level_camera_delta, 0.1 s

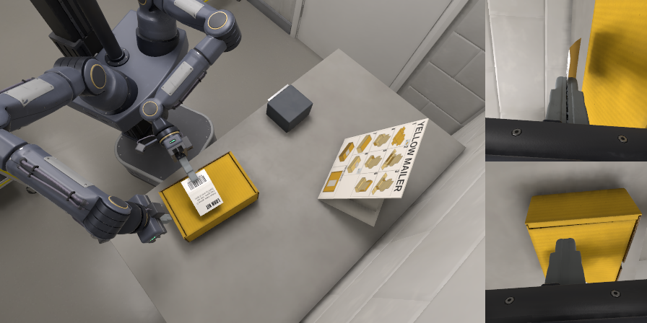R -209 816 175, 29 94 19, -54 0 84, 0. L -141 810 293, 52 26 -81, -14 97 22, 0. Base. Camera 964, 0 92 39, 100 0 0

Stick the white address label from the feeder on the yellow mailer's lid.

R550501521500500500501 L500523500 B500500500
